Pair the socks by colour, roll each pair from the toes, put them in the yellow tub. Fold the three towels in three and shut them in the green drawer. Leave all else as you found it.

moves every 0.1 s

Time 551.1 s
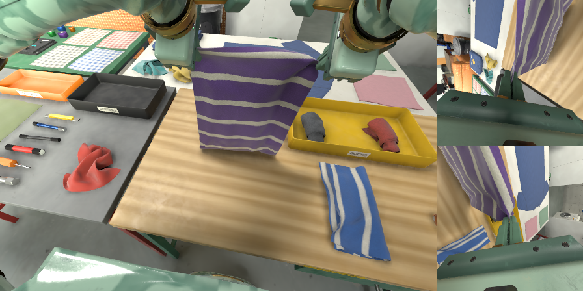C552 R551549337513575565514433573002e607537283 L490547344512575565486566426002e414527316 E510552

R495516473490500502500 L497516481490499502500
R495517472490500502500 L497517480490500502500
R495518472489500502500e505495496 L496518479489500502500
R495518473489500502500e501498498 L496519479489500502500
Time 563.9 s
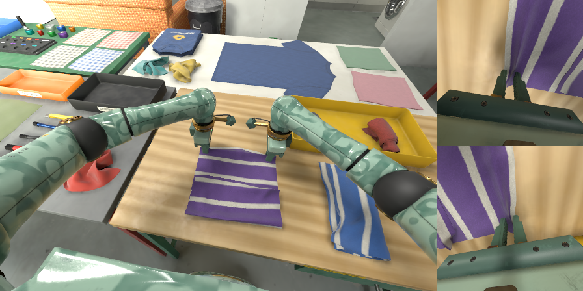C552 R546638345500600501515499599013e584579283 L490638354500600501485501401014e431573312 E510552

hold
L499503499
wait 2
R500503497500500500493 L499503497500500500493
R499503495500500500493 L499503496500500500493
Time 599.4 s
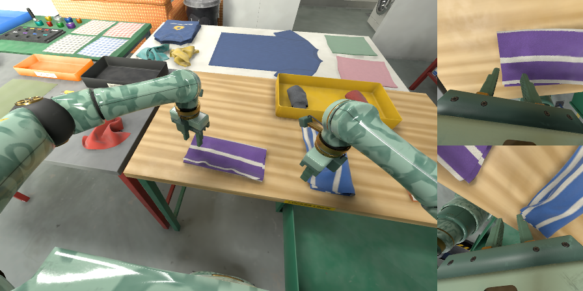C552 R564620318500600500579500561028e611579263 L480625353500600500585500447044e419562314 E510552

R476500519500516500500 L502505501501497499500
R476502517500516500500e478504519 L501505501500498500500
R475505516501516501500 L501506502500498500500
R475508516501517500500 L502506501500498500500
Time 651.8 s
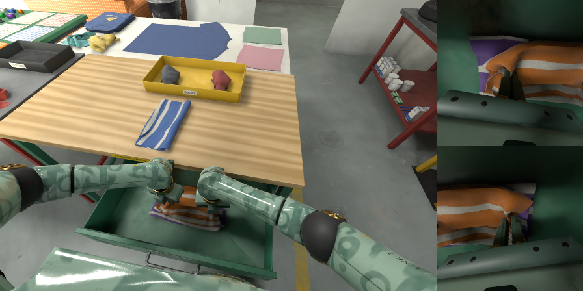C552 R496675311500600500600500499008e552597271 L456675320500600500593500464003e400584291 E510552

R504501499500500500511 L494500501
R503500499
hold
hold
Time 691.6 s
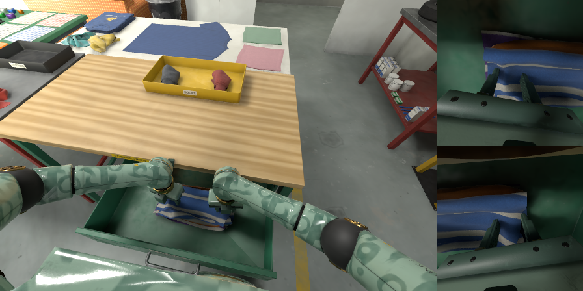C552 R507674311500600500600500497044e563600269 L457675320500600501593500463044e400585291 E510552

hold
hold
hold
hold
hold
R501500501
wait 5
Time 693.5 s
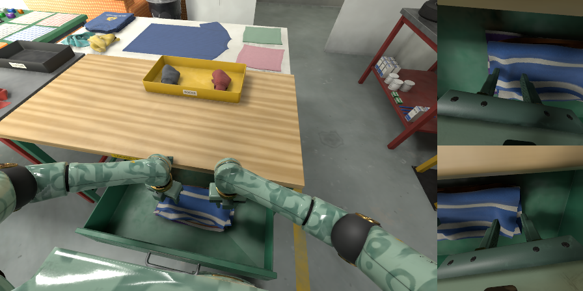C552 R508661310500600500600500497044e568598270 L456669320500600500593500463044e398582291 E510552

R500480498 L499470500
R500482499 L499472500
R500483499 L499474500
R499484499 L499476500
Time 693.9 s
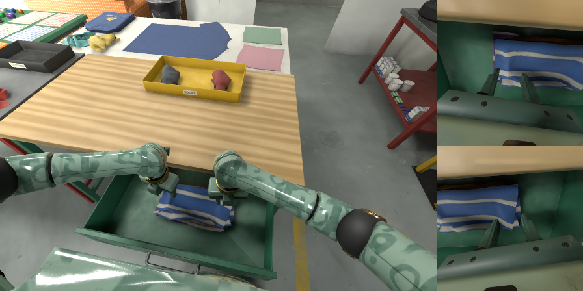C552 R508653310500600500600500497044e569596272 L456656320500600500593500463044e394576292 E510552

R499485499 L499478500
R500487499 L499480500
R501490499 L499484500
R500493499 L500488500
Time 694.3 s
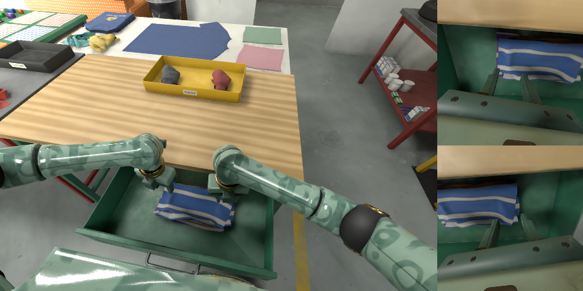C552 R508647310500600500600500497044e570594274 L455648320500600500593500464044e391572293 E510552

R500496499
L499498500
R500500500
L500500500
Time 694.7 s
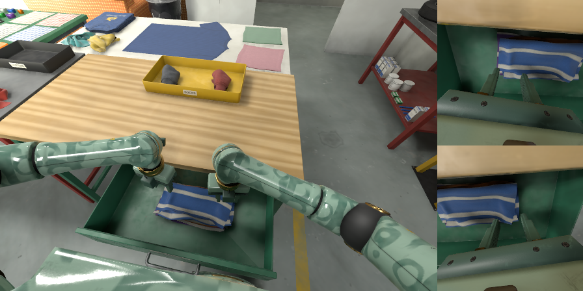C552 R508646310500600500600500497044e570594274 L455646320500600500593500463044e391571293 E510552

R501499500 L501499500500500500460
R505493499 L504494499500500500460
R509486497 L507488498500499500465
R514481497 L510485497500498500500
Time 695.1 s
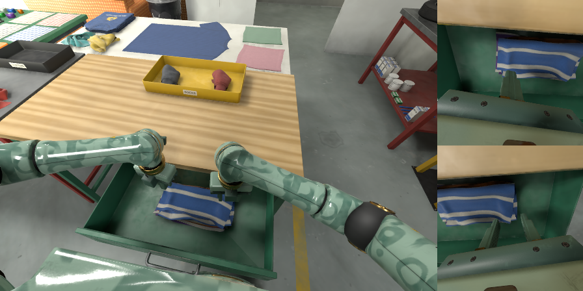C552 R510643309500600500600500497044e573593275 L457644320500600500593500464000e391571294 E510552

R517479497 L512485496500497500500
R519480496 L513487496500497500500
R520482496 L512490496500498500500
R521485495 L511494497500498500500
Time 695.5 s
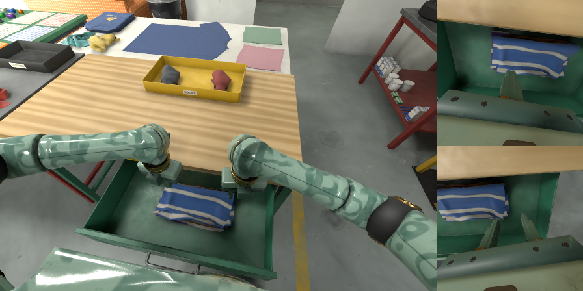C552 R518634307500600501600500498044e582589276 L462638318500600500595500468000e394570296 E510552

R523488495 L511498497500497500500
R527489494 L511500496500497500500
R530489493e527493490 L511500496500497500500
R531490492e527494488 L512499496500497500500
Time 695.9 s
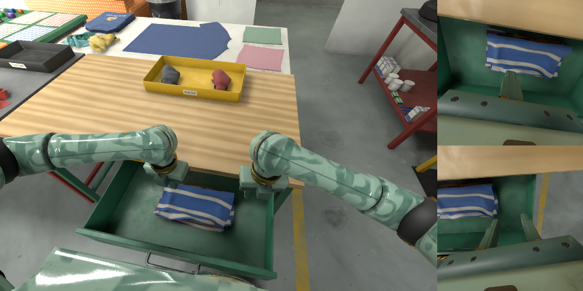C552 R529629305500600501600500497044e593586273 L467638317500600500596500472000e397571299 E510552

R532491491e528493487 L511499496500497500500
R532492492 L511500496500497500500
R530493492 L510500497500497500500
R527493493 L509500497500497500500
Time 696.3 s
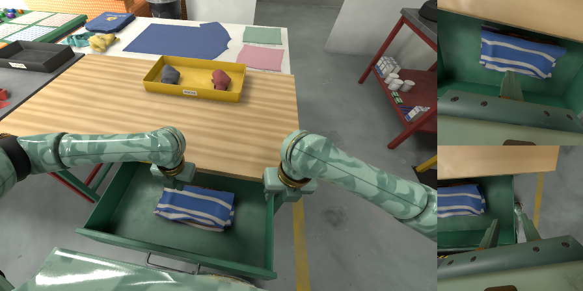C552 R543625301500600501600500497044e606582266 L472637315500600500597500477000e401572301 E510552

R524495493 L507500497500497500500
R520497494 L506499498
R514498496 L504499499500499500500
R507498498 L502500499
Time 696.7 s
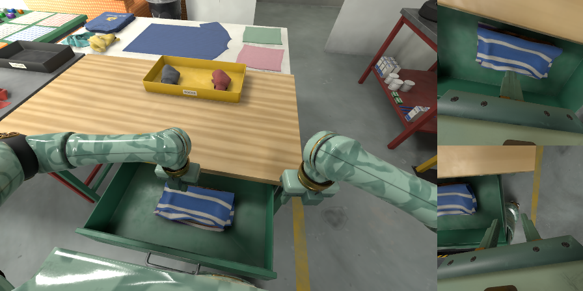C552 R552624299500600500600500498044e613579261 L474637315500600500598500480000e403573302 E510552

R502499499
hold
hold
B497500500
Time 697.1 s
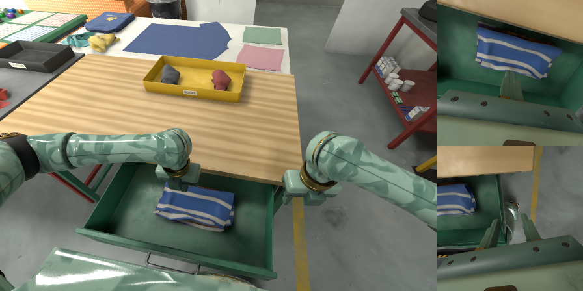C552 R553624299500600500600500498044e613579261 L474638314500600500598500480000e404573302 E510552

B487500500
B473500500
B460500500
B451500500
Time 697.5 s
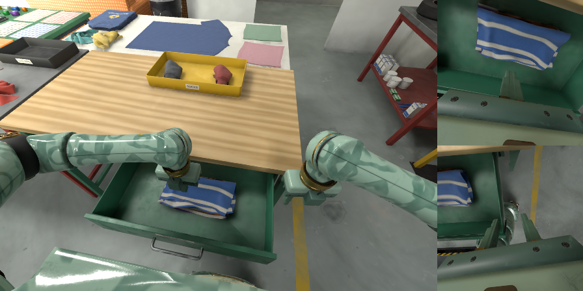C552 R553624299500600500600500498044e614579264 L474638314500600500598500480000e404573304 E510552

B445500500
B442500500
B444500500
B449500500
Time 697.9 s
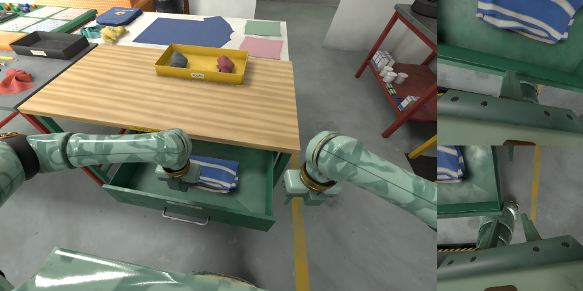C552 R553623299500600500600500498044e614579264 L474637315500600500598500480000e404573305 E510552

B457500501
B469500501
B483500500
hold
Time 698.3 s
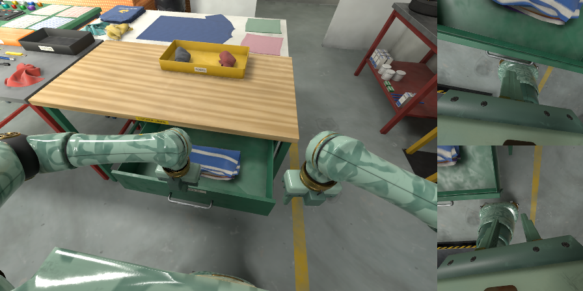C552 R553623299500600500600500497044e613579262 L474637315500600501598500480000e404573303 E510552

hold
hold
hold
hold
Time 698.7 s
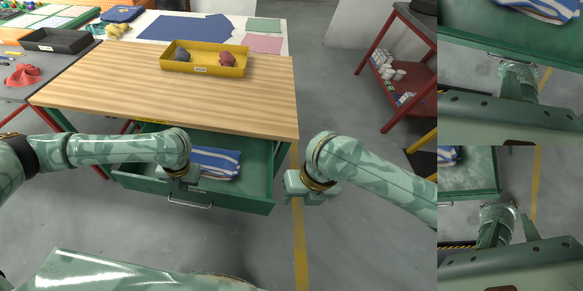C552 R553624299500600500600500497044e613579261 L474637315500600500598500480000e404573302 E510552

hold
hold
L500505500501500500500
L500510500503500499500
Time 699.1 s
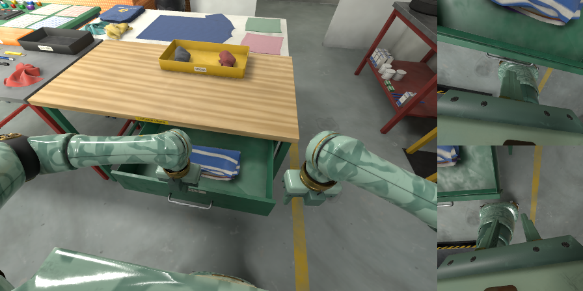C552 R553624299500600500600500497044e613579261 L474639315500600501598500480000e404574302 E510552

L501514500504500499500
L501516501504500499500
L501516502504500499500
L501515501505500499500
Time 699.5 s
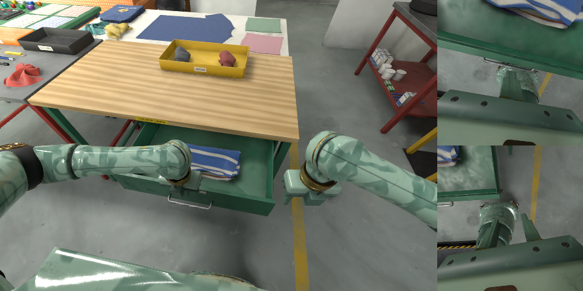C552 R553624299500600500600500497044e613579261 L475646315501600507598500480000e404578299 E510552

L501513501505500499500
L500511501504500499500
L500510502503500499500
L500510503503500499500
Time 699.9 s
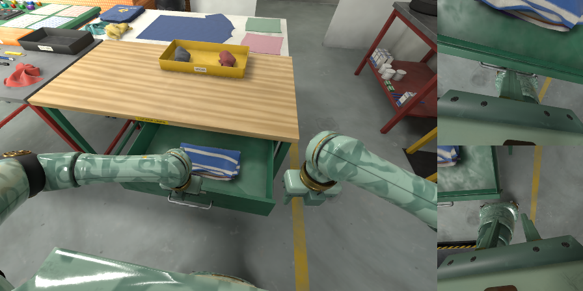C552 R553624299500600500600500498044e613579261 L475651316503599513598500480000e404581297 E510552

L501508503503500500500
L501507503503500500500
L501505503
L500504502502500499500
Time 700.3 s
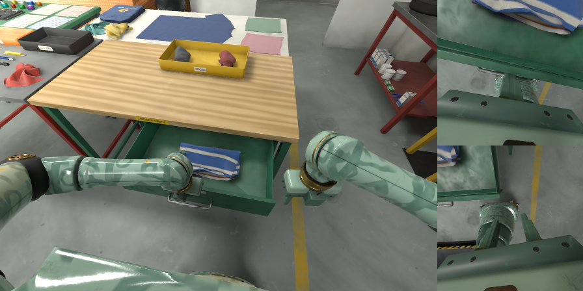C552 R553624299500600500600500497044e613579261 L476654318503599516598500480000e405583296 E510552

hold
L500500500
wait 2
L500500502
L501500504501500500500
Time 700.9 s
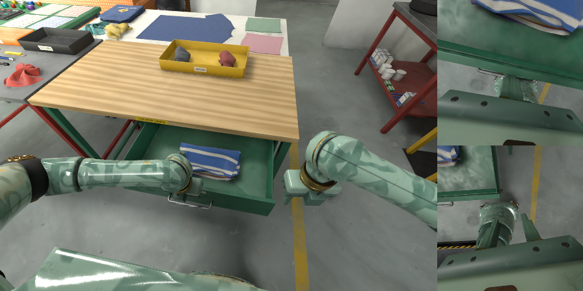C552 R553624299500600500600500497044e613579261 L476655318504598517598500480000e404583295 E510552

L501500507502500500500
L502500510502500500500
L502500511502500500500
L502500512503500499500
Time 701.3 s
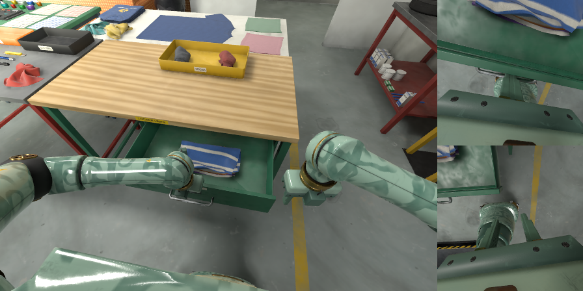C552 R553624299500600500600500497044e613579261 L476655322504598520598500480000e406583296 E510552

L503500516503500499500
L504500519503500500500
L504499522503500500500
L505499524503500499500
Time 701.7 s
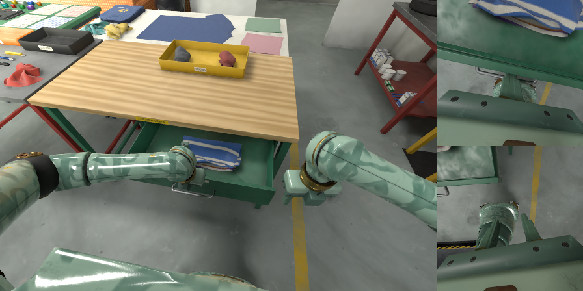C552 R553624299500600500600500497044e613579261 L478655330504597524598500480000e408583298 E510552

L505499526504500499500
L505499527504500499500
L505499528504500499500
L506499528504500499500
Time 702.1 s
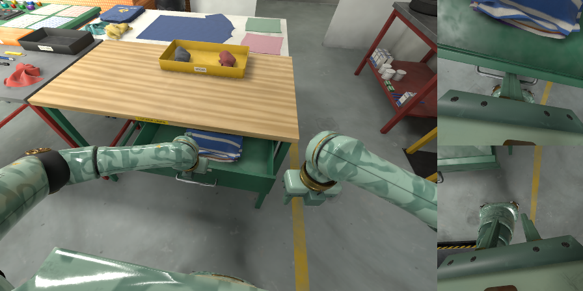C552 R553624299500600500600500497044e613579261 L480655342506596528598500480000e412583300 E510552

L506499528504500499500
L505499526503500499500
L505499525503500500500
L505498525504500500500e512496508
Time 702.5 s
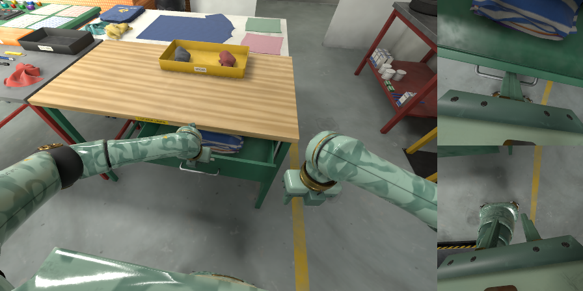C552 R553624299500600500600500497044e613579261 L483655354507594533598500480000e418583303 E510552

L505499525504500499500
L505499526504500499500
L505499525503500499500
L504499524503500499500
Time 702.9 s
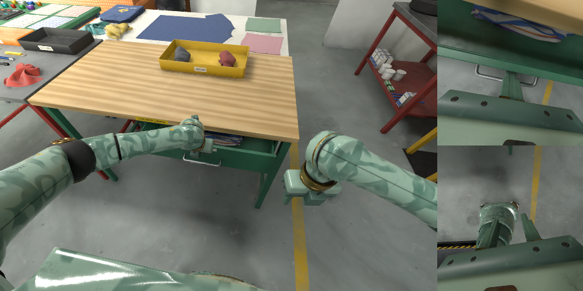C552 R553623299500600500600500497044e613579261 L485655365508593537598500480000e424581306 E510552

L504499523503500500500
L504499522503500500500
L504499519503500499500
L503499515
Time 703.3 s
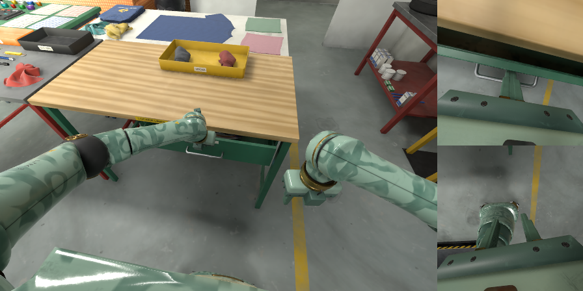C552 R553624299500600500600500497044e613579261 L487655374509591541598500480000e430581307 E510552

L502499512
L502499510
L502499509
L502499508
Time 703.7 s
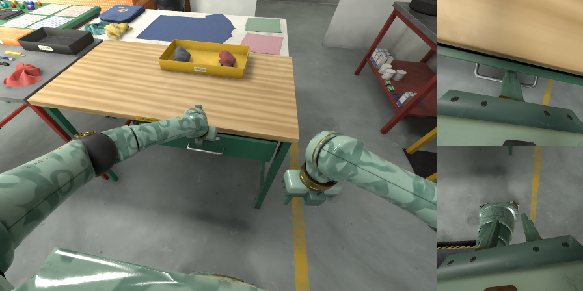C552 R553624299500600500600500497044e613579261 L488655379509591541598500480000e435580308 E510552

L501499507
L501499505
L501499504
L501499503
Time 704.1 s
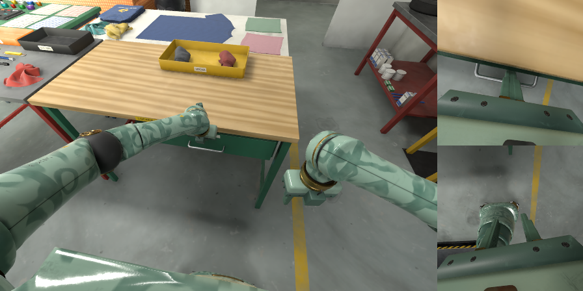C552 R553624299500600500600500498044e613579261 L489655381509591541598500480000e438579309 E510552

hold
hold
L500500500
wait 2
L500500501
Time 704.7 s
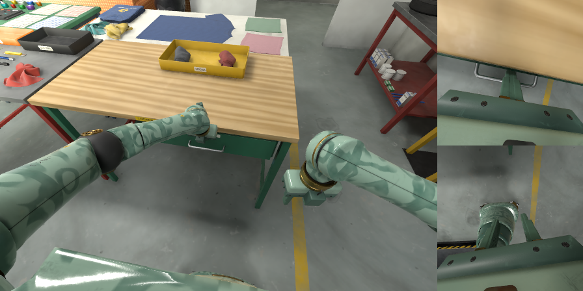C552 R553624299500600500600500497044e613579261 L489655382509591541598500480000e438579309 E510552

L500500502
L500500504
L500500504
L501500504
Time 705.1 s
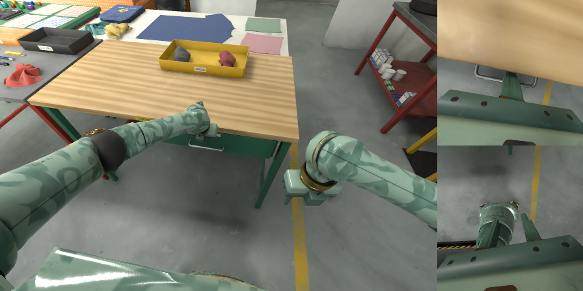C552 R552624299500600500600500497044e613579261 L489655383509591541598500480000e439579309 E510552

L501500504
L501499503
L500499502
hold
hold
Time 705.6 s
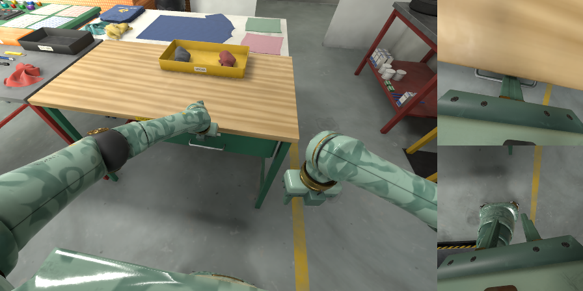C552 R553623299500600500600500498044e613579261 L489655384509591541598500479000e441579310 E510552

L500499502
hold
hold
L500499503
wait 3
L500499504
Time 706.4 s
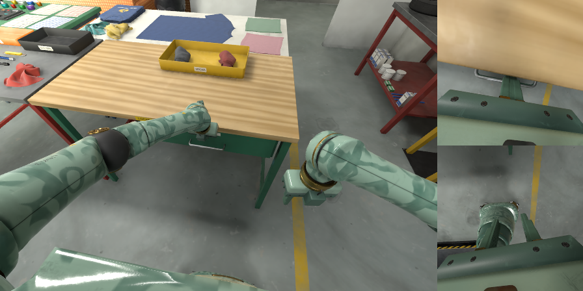C552 R553623299500600500600500497044e613579261 L489655384509591540598500479000e442579310 E510552

hold
hold
hold
L500499501
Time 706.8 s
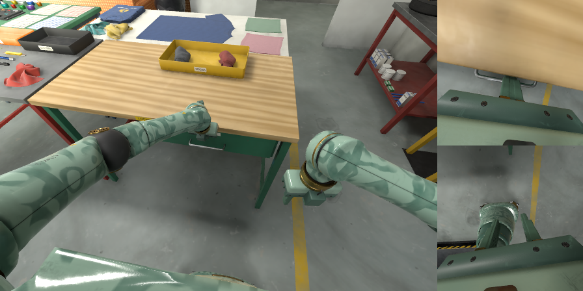C552 R553623299500600500600500497044e613579261 L489655384509591540598500479000e442579310 E510552

L499498497
L498498493
L498498489
L498498488
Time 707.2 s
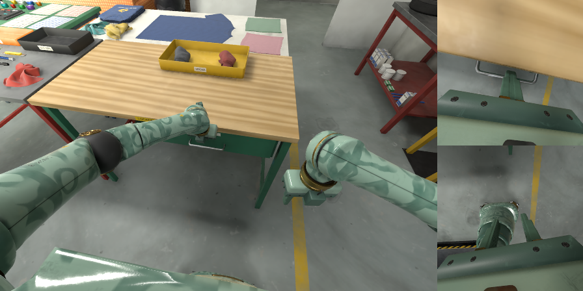C552 R553624299500600500600500498044e613579261 L489654381509591541598500480000e437579309 E510552

L498498489e487499499
L498498491
L499498494
L499500497
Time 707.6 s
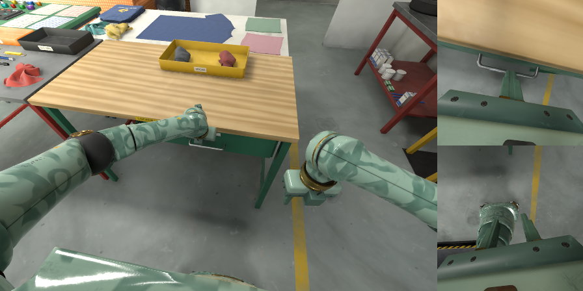C552 R553624299500600500600500497044e613579261 L488654378509591541598500480000e433579309 E510552

L500500499
hold
hold
L497494492499500501540
L494489485497500501540
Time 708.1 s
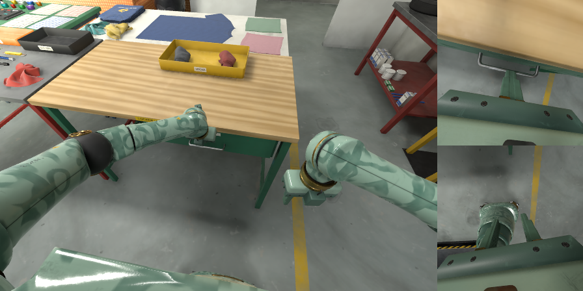C552 R552624299500600500600500498044e613579261 L487653376508591541598500480009e431579308 E510552

L491486480496500501540
L489483477495500501521
L487482475494500501500
L486481473493500501500
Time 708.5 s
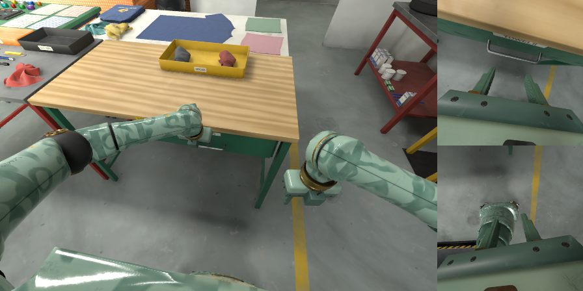C552 R553624299500600500600500498044e613579261 L483646366507594534598500480060e421577307 E510552

L486482472493500501500
L486483472493500502500e479488499
L485484473493500502500
L484485473493500501500
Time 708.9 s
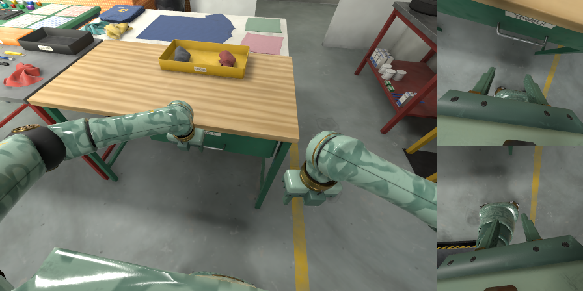C552 R552623299500600500600500497044e613579261 L476638354505597525598500480060e411572306 E510552

L483485472493500501500
L481484470492500502500
L480485469492500502500
L479486470492500502500
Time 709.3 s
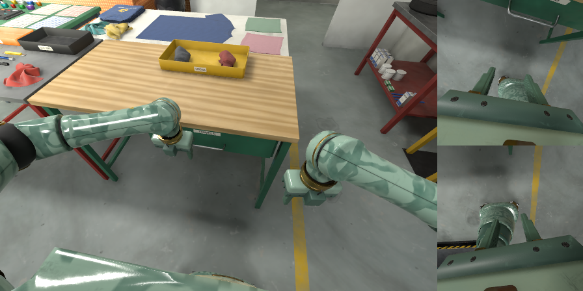C552 R553623299500600500600500497044e613579261 L469632343504599517598500479060e401567303 E510552

L479487471492500502500
L480487472493499501500
L482488474493499501500
L484490477494500502500
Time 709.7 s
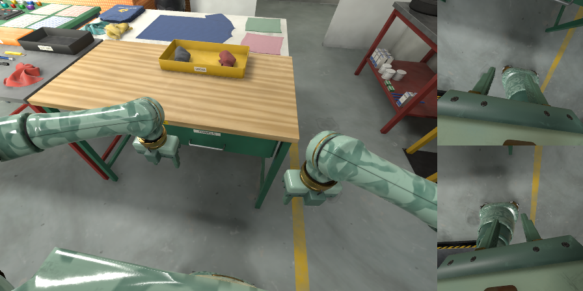C552 R553623299500600500600500497044e613579261 L459626330501600505598500480060e392562299 E510552

L487493482495500501500
L491495488496500501500
L495497494
hold
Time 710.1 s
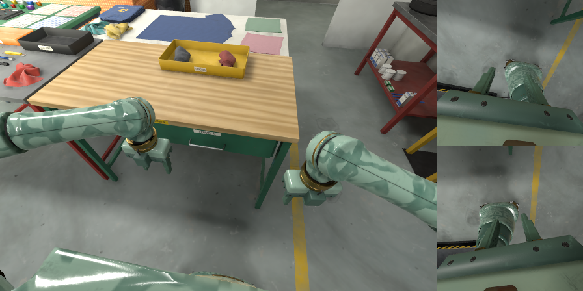C552 R553623299500600500600500497044e613579261 L455624324500600500598500480060e389560297 E510552

L500499499
hold
hold
hold
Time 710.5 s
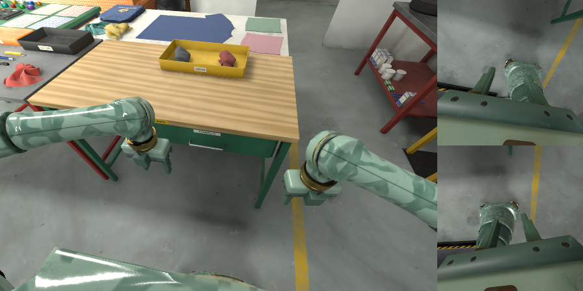C552 R553623299500600500600500497044e613579261 L455623324500600500598500480060e388560297 E510552

hold
hold
hold
hold
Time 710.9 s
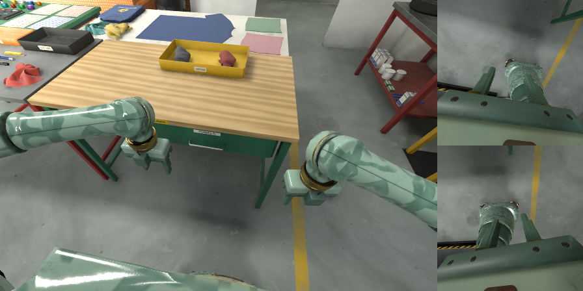C552 R553623299500600500600500497044e613579261 L455623324500600500598500480060e388560297 E510552

done
